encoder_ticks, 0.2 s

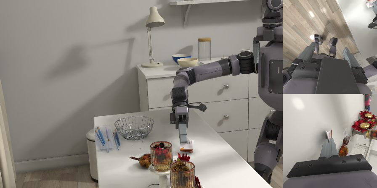R joints 72 56 -76 86 -93 42 -100, 613 -284 42, 61 41 -68, 56 39 73, 3. L joints 144 -8 -118 56 -28 98 -126, 402 -29 328, 0 0 -100, 0 -100 0, 94. Torso joints 216. Camera 1709 361 572, -77 -58 -26, -59 80 -6
2870,2689,1186,3022,990,2524,913,3,3691,1960,702,2686,1734,3164,611,94,216

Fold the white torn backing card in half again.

2844,2702,1196,3029,1007,2475,888,20,3692,1960,701,2686,1733,3164,611,94,216
